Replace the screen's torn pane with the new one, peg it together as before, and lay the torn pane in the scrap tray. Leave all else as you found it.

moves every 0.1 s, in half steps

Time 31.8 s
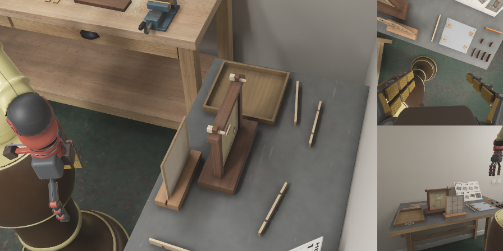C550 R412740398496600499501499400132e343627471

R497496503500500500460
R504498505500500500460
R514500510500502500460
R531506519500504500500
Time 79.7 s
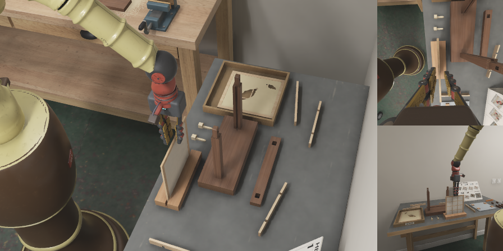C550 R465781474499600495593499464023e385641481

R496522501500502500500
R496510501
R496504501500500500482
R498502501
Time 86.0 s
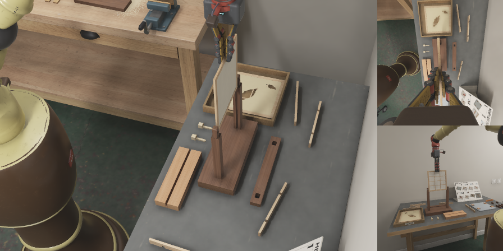C550 R506727498498600492593499464005e398647492

R498506501
R498506501
R496506501
R496504501
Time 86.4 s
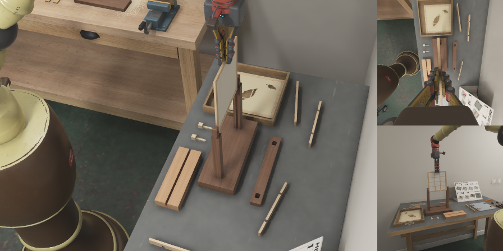C550 R506729498498600492593499464005e398648492

R497504499
R497502499
hold
hold
R497506497504500499500
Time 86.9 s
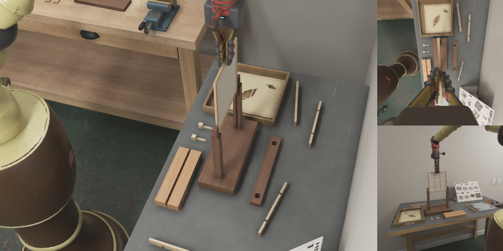C550 R506729498498600492593499464005e398648492

R496516495
R494530494506500498500
R494540494
R492558494504500499500
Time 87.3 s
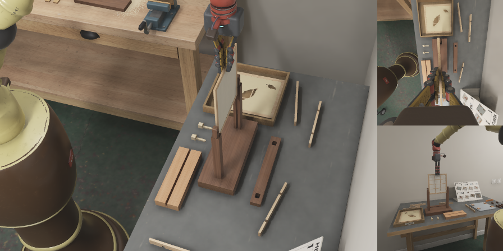C550 R506736497499600494593499464005e398648491

R492572494
R492584496502500499500
R496590499
R498594501
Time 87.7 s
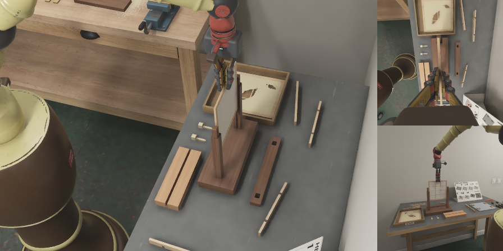C550 R505754496499600496593499464005e401651490

R500592500
R498584501
R497568499
R497548499
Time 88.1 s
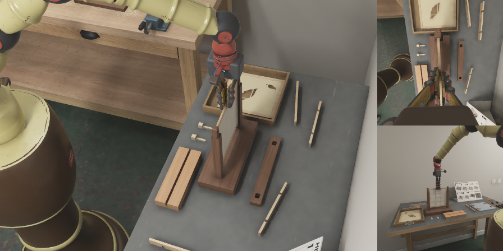C550 R506773496499600496593500464005e407657491

R497530499
R497512499
R497508499500500500514
R497504499500500500510
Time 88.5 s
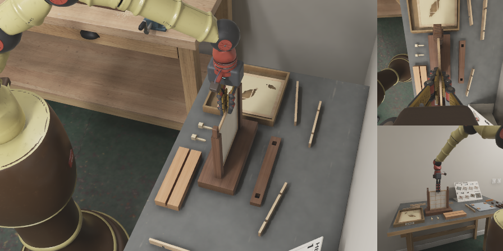C550 R506778496499600496593499464005e409659491

hold
hold
hold
hold
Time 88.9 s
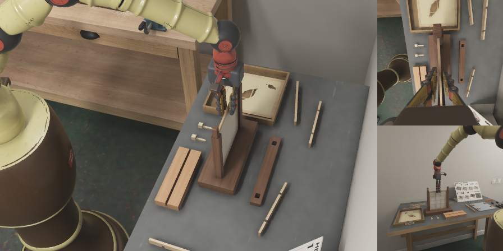C550 R506778496499600496593499464016e409659491

hold
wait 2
R499486496
R499474496
R501462496
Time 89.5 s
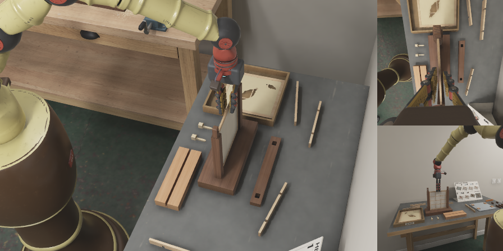C550 R506775496499600496593499464016e408659490

R505458494
R522462485
R540474475500500500536
R551494469
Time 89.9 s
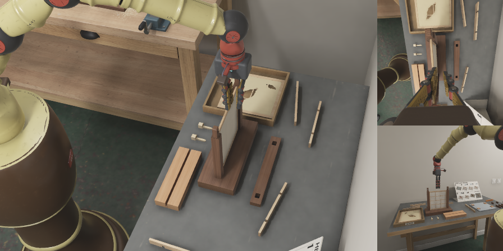C550 R511769493499600496593499464016e410660489

R553514469
R544540474
R535562477
R529580480
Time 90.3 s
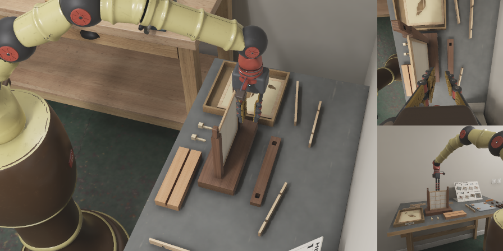C550 R522777487498600496593500464027e419671487

R528592481
R524600482
R522602483
R522600485
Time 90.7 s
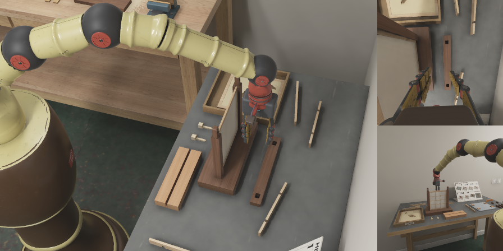C550 R529802483498600496593500464052e428687484

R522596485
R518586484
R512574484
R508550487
